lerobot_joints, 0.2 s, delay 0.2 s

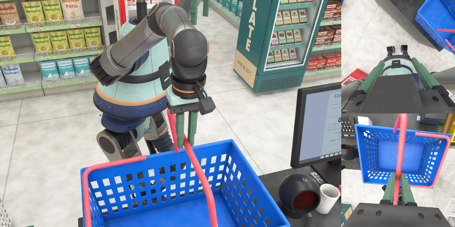R joints 134 -4 112 64 44 96 -8, 445 -447 415, 0 0 -100, -71 -71 0, 14. L joints 146 0 -86 62 -38 115 -104, 283 -30 550, 0 0 -100, 0 -100 0, 80. Torso joints 370. Camera 658 -907 874, -38 70 -60, 88 48 0
{"right_j1.pos": 134.2, "right_j2.pos": -4.4, "right_j3.pos": 111.6, "right_j4.pos": 64.1, "right_j5.pos": 43.7, "right_j6.pos": 96.2, "right_j7.pos": -8.5, "right_grip.pos": 17, "left_j1.pos": 146.5, "left_j2.pos": -0.2, "left_j3.pos": -86.3, "left_j4.pos": 61.6, "left_j5.pos": -37.5, "left_j6.pos": 115.1, "left_j7.pos": -103.7, "left_grip.pos": 100, "t1.pos": 370.4}

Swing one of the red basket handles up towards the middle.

{"right_j1.pos": 134.7, "right_j2.pos": -4.2, "right_j3.pos": 111.2, "right_j4.pos": 65.8, "right_j5.pos": 43.3, "right_j6.pos": 95.3, "right_j7.pos": -10.1, "right_grip.pos": 15, "left_j1.pos": 146.5, "left_j2.pos": -0.2, "left_j3.pos": -86.3, "left_j4.pos": 61.7, "left_j5.pos": -37.5, "left_j6.pos": 115.1, "left_j7.pos": -103.6, "left_grip.pos": 100, "t1.pos": 370.4}
